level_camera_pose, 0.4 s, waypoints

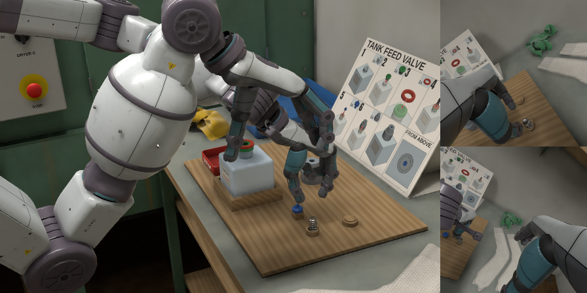R 57 408 855, 1 100 0, 98 -1 18, 119, tips 21 -13 152, 30 130 154, 6 130 155. L 142 620 1067, -1 100 -1, -94 -1 -34, 16, tips 22 -32 153, 23 -83 154, 9 -54 93. Base. Camera 732, -3 43 90, 100 7 0
R514602464501600500598499518119t500500500i500500500m500500500 L535655517499600499406499466016t500500500i500500500m500500500 B500500500

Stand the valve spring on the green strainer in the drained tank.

L536661516500600499406499466016t499500501i500499500
